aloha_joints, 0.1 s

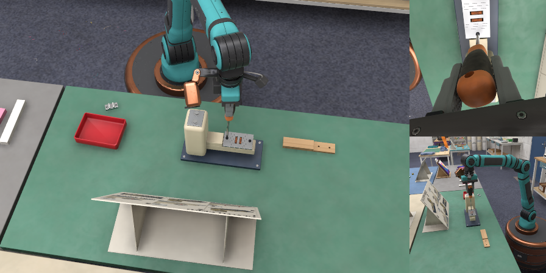R joints -24 14 68 0 98 105, 724 290 246, 0 0 -100, 99 15 0, 33. Camera 1518 351 1295, -54 -9 -83, -14 99 -2
[-0.413, 0.238, 1.183, -0.001, 1.717, 1.836, 0.30]

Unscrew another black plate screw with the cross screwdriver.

[-0.414, 0.235, 1.197, -0.001, 1.707, 1.654, 0.22]
